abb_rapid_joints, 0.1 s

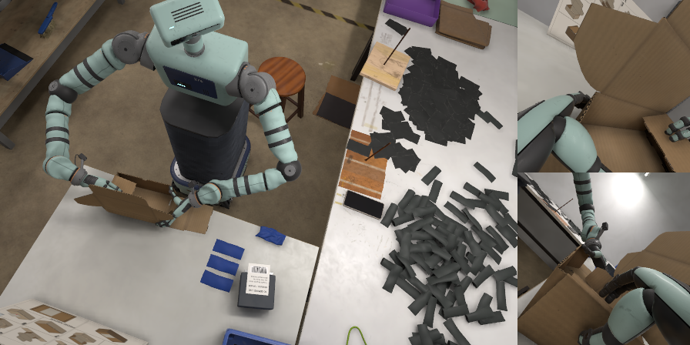R joints 52 55 -44 81 -68 69 80, 535 -155 814, 2 48 -88, 4 88 48, 49, tips 13 9 105, 17 70 106, 3 71 105. L joints 52 52 -65 105 11 -14 149, 520 24 810, -2 -97 -25, -97 -4 24, 81, tips 12 31 89, 18 -110 90, 3 -111 91. Torso joints 175. Base. Camera 819 379 1992, -42 -4 -91, -30 95 10
T_ROB_R: MoveAbsJ [52.1,55.2,-43.6,81.2,-68.0,68.8,80.2], vmax, fine, tool0;
T_ROB_R: g_MoveTo 49.2;
T_ROB_R: Set_thumb [12.7,8.8,104.7];
T_ROB_R: Set_index [17.1,70.5,105.8];
T_ROB_R: Set_middle [3.5,70.7,105.3];
T_ROB_L: MoveAbsJ [52.1,52.4,-65.0,105.2,11.4,-14.0,149.3], vmax, fine, tool0;
T_ROB_L: g_MoveTo 80.6;
T_ROB_L: Set_thumb [12.4,31.0,89.4];
T_ROB_L: Set_index [17.6,-110.1,89.5];
T_ROB_L: Set_middle [3.0,-111.1,90.6];
Set_torso [175.2];
Set_base [0.0,0.0,0.0];

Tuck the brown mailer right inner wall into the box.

T_ROB_R: MoveAbsJ [52.7,55.2,-44.3,81.2,-68.7,68.8,80.7], vmax, fine, tool0;
T_ROB_R: g_MoveTo 34.8;
T_ROB_R: Set_thumb [12.6,12.2,104.7];
T_ROB_R: Set_index [18.1,70.5,105.8];
T_ROB_R: Set_middle [3.5,68.2,105.2];
T_ROB_L: MoveAbsJ [50.2,51.3,-63.3,104.9,9.5,-14.4,148.6], vmax, fine, tool0;
T_ROB_L: g_MoveTo 80.4;
T_ROB_L: Set_thumb [-0.1,28.3,90.0];
T_ROB_L: Set_index [17.5,-110.0,89.6];
T_ROB_L: Set_middle [3.3,-110.5,90.9];
Set_base [-0.1,-0.1,0.0];
